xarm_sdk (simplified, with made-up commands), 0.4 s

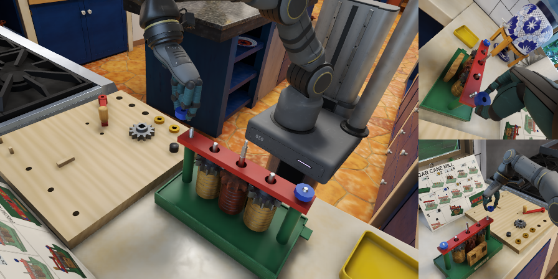R 530 -38 196, -1 0 -100, 21 98 0, 14, tips 11 21 104, 12 57 105, 5 37 53. Base. Camera 846 267 471, -63 -48 -61, -67 74 11
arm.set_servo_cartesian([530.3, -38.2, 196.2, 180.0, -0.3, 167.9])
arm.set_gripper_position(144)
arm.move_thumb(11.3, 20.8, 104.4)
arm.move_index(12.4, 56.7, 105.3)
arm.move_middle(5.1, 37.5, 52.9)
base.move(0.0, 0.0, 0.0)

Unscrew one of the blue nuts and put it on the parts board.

arm.set_servo_cartesian([536.4, -71.2, 195.9, 180.0, -0.3, 153.4])
arm.set_gripper_position(0)
arm.move_thumb(12.8, 32.5, 101.5)
arm.move_index(14.6, 44.8, 102.1)
base.move(0.2, 0.0, 0.0)
